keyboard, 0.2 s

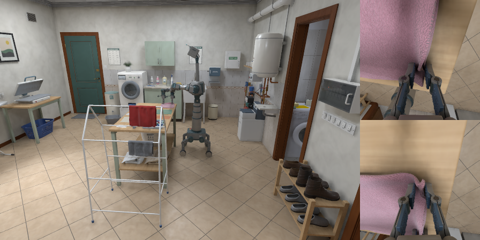R -288 872 3453, -1 99 -15, 6 15 99, 19. L -133 871 3437, 0 99 -13, 5 13 99, 19. Base. Camera 1711, 0 32 95, 100 0 0

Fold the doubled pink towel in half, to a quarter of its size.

R> x1 L> x3
